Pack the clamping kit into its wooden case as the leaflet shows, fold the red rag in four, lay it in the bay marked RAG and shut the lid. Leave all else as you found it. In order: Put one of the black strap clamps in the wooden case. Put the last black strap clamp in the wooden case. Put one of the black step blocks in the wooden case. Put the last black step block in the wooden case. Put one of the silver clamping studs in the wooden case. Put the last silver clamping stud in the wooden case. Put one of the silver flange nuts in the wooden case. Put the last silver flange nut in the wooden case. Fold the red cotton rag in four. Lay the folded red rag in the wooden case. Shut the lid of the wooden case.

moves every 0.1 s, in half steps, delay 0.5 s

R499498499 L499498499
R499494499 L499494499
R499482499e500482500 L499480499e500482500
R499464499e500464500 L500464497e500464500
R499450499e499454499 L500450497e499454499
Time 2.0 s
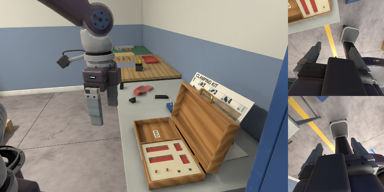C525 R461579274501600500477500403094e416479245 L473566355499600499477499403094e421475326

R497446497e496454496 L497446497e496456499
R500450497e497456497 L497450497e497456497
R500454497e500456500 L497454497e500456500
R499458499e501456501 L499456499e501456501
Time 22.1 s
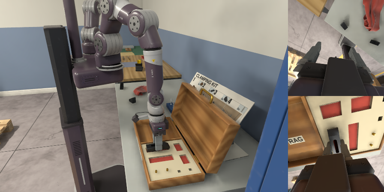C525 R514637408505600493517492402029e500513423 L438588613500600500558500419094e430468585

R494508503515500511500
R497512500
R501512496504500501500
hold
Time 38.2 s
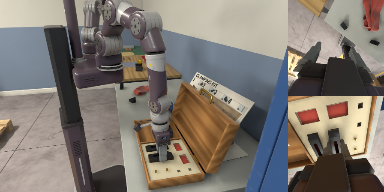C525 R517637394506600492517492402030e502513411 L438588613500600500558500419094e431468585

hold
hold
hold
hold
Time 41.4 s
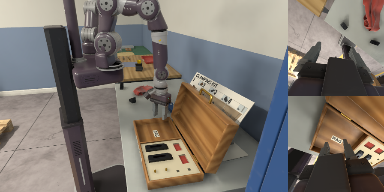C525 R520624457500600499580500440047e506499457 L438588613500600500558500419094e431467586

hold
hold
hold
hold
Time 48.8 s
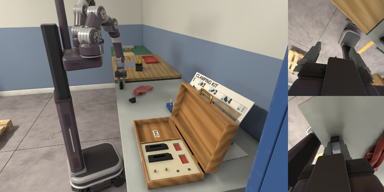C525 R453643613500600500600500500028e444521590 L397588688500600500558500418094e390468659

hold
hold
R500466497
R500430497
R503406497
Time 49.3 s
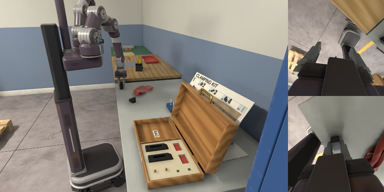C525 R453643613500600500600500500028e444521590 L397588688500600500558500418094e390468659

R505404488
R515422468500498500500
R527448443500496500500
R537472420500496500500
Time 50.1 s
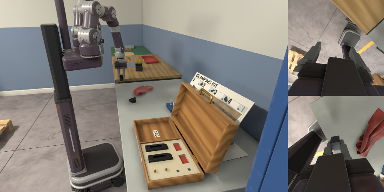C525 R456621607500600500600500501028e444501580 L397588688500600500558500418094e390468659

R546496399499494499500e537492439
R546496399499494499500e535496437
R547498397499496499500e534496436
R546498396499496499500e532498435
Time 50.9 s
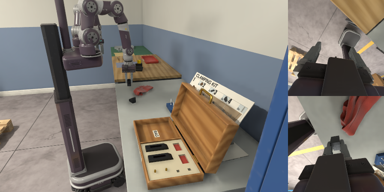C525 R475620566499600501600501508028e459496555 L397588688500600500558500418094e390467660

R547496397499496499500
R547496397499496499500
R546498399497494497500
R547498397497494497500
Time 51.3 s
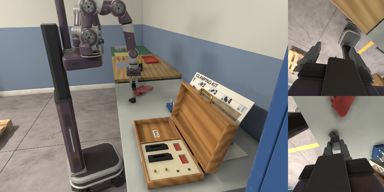C525 R484620545499600501599501512028e465497540 L397588688500600500558500418094e390467660

R543496402499496499500
R528496436499498499500
hold
R501496496
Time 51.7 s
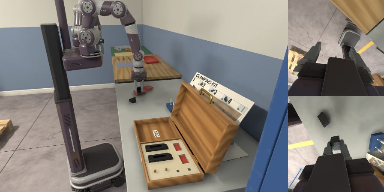C525 R495620522499600501599500516028e468499527 L397588688500600500558500418094e390467660

hold
hold
B500495500
B499485500
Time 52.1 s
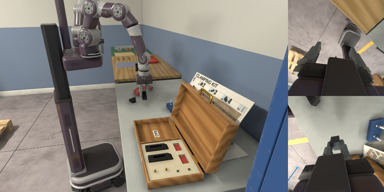C525 R500620511500600501599500517028e470502519 L397588688500600500558500418094e390467660

B497474500
B496464500
B496454501
B495446501
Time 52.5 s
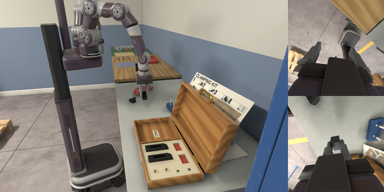C525 R500620511500600500599500517028e470502518 L397588688500600500558500418094e390467659

B494440500
B494435500
B494431501
B493431501
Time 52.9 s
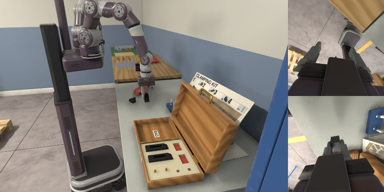C525 R505620497500600500599500517028e475502505 L402588674500600500558500418094e395467645

B493431500
B494433500
B494436500
B494442501
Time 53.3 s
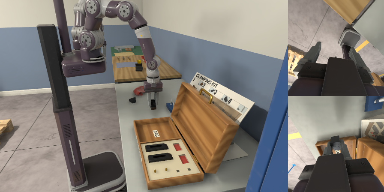C525 R516620469500600500598500517028e485501480 L412588645500600500558500419094e404467621

B495449501
B496458500
B497467500
B498478500
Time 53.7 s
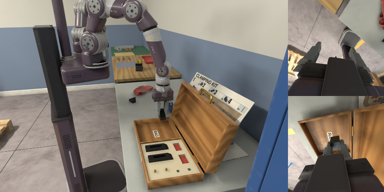C525 R525620445500600500598500517028e494501453 L421587622500600500558500419094e413467594

B499489500
hold
hold
hold
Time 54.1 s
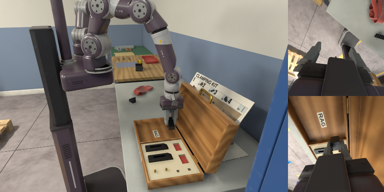C525 R531620428500600500598500517028e500501436 L427587604500600500558500419094e419468577

hold
hold
R511504470
R523512445
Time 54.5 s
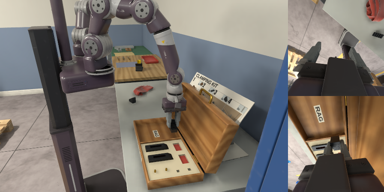C525 R532620426500600500598500517028e501501434 L428588602500600500558500419094e420468574

R525518436
R523524442
R512532463
R503534484
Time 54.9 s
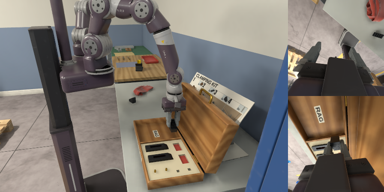C525 R533620424500600500598500518028e502502432 L428588602500600500558500419094e420467574

R498522496
R497508500
hold
hold
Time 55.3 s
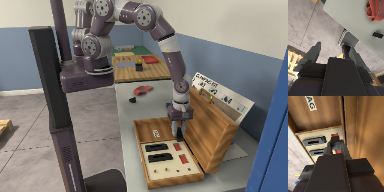C525 R538626413499600501598500517028e505510425 L428588602500600500558500419094e420467574

hold
hold
hold
hold
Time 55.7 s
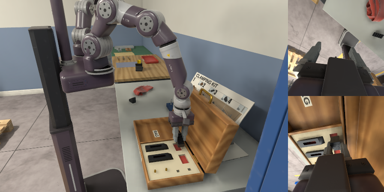C525 R538630412500600500598500517028e506512424 L428588602500600500558500419094e420467574

hold
R497496500
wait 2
R493506499
R489514501
R492512500
R494504500500502500500
hold
R497496500
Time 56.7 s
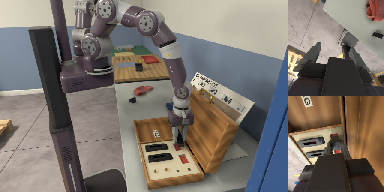C525 R537630412500600500598500517028e506513424 L428588602500600500558500419094e420467574

hold
hold
R500496497494500489500
R501498496489500482500
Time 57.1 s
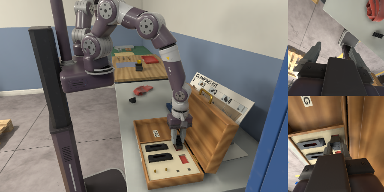C525 R536632412500600500599500517028e507514424 L428588602500600500558500419094e420467574

R500502497492500485500
R497506500
R497506500499500499500
R496502502
R493500505
R489498506
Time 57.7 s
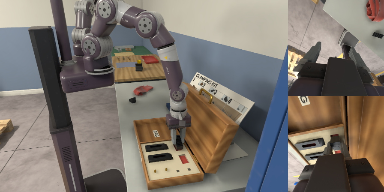C525 R537633412508600495598493517028e505513425 L428588602500600500558500419094e420467574

R490496505501500501500
R492498503503500506500
R493502502508500512500
R494506500511500518500
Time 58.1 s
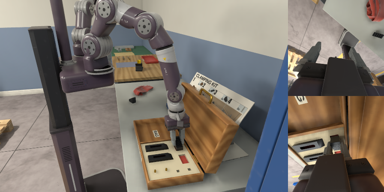C525 R536634412509599495598492517028e505514425 L428588602500600500558500419094e420467574

R496508499
R496506499503500506500
hold
R497500500
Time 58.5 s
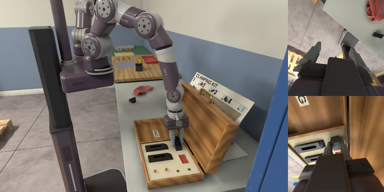C525 R536634412506600497598495516028e506515425 L428588602500600500558500419094e420467574

hold
hold
R496500499500500500517
R496494499
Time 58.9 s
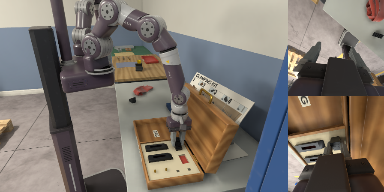C525 R536636412500600500599500516028e507517424 L428588602500600500558500419094e420467574

R497474500
R499452501
R491444519501498501500
R481450542501496501500
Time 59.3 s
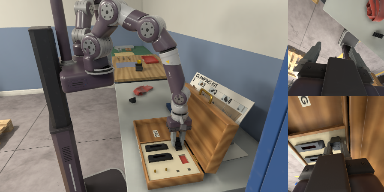C525 R536636412500600500599500516028e507517424 L428588602500600500558500419094e420467574

R468470571500494500500
R459488593500492500500
R457500601501490501500
R457502601501490501500
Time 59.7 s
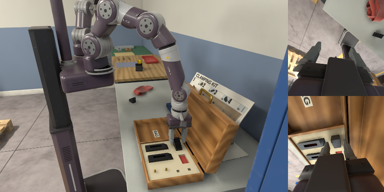C525 R536629413500600500599500516045e505510425 L428588602500600500558500419094e420467574

R456502603501490501500
R454500601501490501500
R454500601501490501500e482494570
R454502601503490500500e478498572
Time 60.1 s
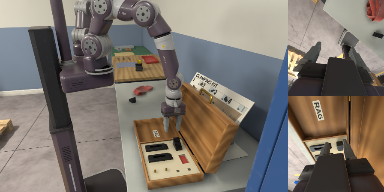C525 R529624428500600500598500521045e503503436 L427588602500600500558500419094e420467574

R456502603503490500500e475498575
R456500603501490501500e474500576
R456500603501490501500
R456502603503490500500
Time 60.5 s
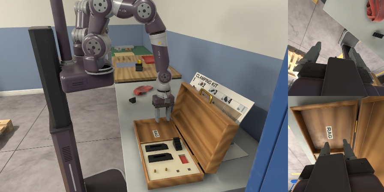C525 R520625450500600499596500528045e500501451 L428588602500600500558500419094e420467574

R456502603503492500500
R457502601503492500500
R456500603503490500500
R454502601501490501500
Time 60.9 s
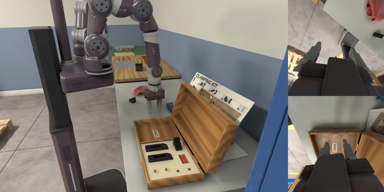C525 R511625471500600499594500535045e495501467 L427588602500600500558500419094e420467574

R456500603501490501500
R456502603503490503500
R456502603504490501500
R456502600504490501500
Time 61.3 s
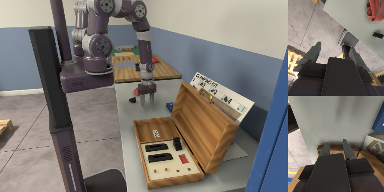C525 R502626492501600499591500541045e487502482 L427588602500600500558500419094e420467574

R454500601501490501500
R456500600501492501500
R456502600501492501500
R458502594503492503500
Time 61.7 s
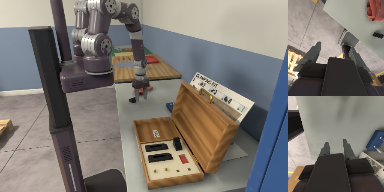C525 R493626514500600499588500547045e479505495 L427588602500600500558500419094e420467574

R473500562504494501500
R490500523503496500500
hold
hold
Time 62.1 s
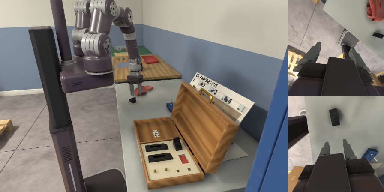C525 R484626535501600499585500552045e471510505 L427588602500600500558500419094e420467574

R499498499
hold
R499502499
R498524496
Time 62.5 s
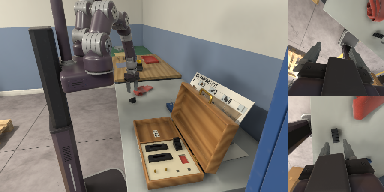C525 R479627545500600499583500556045e469512509 L427588603500600500558500419094e420467574

R498548493
R498554493
R498550496e502546504 Le500500503
R498542496
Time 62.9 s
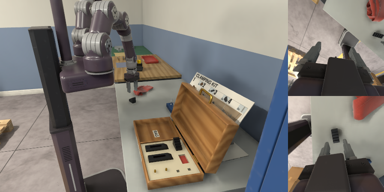C525 R479627546500600500583500556045e469512509 L427588602500600500558500419094e420467574

R498536496
R499522499
hold
R499500499
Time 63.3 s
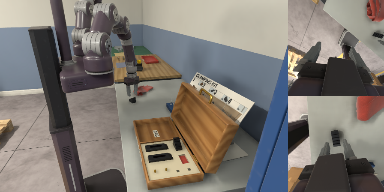C525 R479637545500600499583500556045e469521511 L428588602500600500558500419094e420467574

hold
hold
R500498497
hold
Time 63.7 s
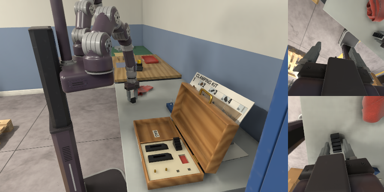C525 R479643545500600500583500556045e470526511 L427588602500600500558500419094e420467574

R501498496
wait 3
R500498497500498500460
R500498497500498500460
R500498497500500500460
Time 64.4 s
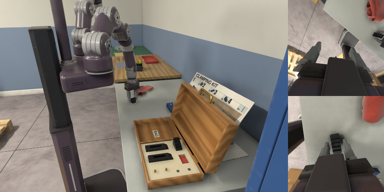C525 R479643545500600500583500556045e470526511 L427588602500600500558500419094e420467574

R500498497500500500490
R500498497500500500490
R500498497500500500490
hold
hold
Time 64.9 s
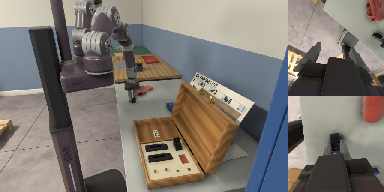C525 R479643545500600500582500557028e470526511 L427588602500600500558500419094e420467574

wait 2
R499464499
R500428497
R501404496
R503402484500504500500
R512422465500522500500
R521450444500542500500
R530476422499556501500
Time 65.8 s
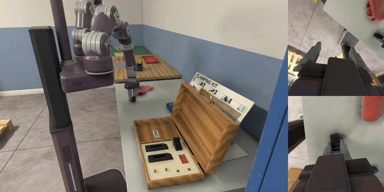C525 R479636545500600500582500557028e469520510 L428588603500600500558500419094e420467574

R535490408499562501500
R537498402499566499500
R536498400499566499500
R536498400499566499500
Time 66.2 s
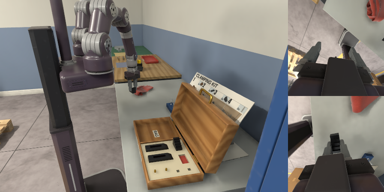C525 R482621538500600501590500543028e470505503 L427588602500600500558500419094e420467574

R537500399499566499500
R536500400499566499500
R536498400499566499500
R537498399497566500500
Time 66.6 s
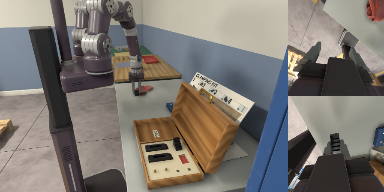C525 R489620519500600501600500499028e476500493 L428588602500600500558500419094e420467574

R536500400497566500500e532496440
R536500400499566499500e531498436
R536500400499566499500e529498435
R536500400499566499500e529502432
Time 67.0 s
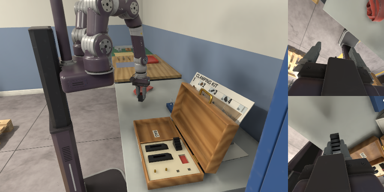C525 R497621498500600501588500453028e484498482 L427588602500600500558500419094e420467574

R537500402499566499500e528502431
R537498399499566499500e525504431
R537500399497566500500e519506431 Le501500501
R536500400497566500500
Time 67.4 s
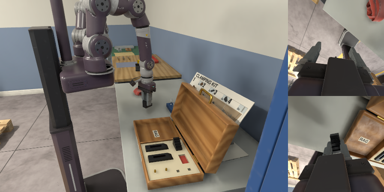C525 R505621478500600501556501417028e491497469 L428588602500600500558500419094e420467574

R537498402499566499500
R537500399499566499500
R536500400497566500500
R536500400497566500500
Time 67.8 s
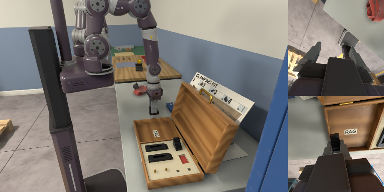C525 R513622458499600501512501401028e496498454 L428588602500600500558500419094e420468574

R535498408496562499500
R522498439496540499500
R509496475
R501496496499502499500
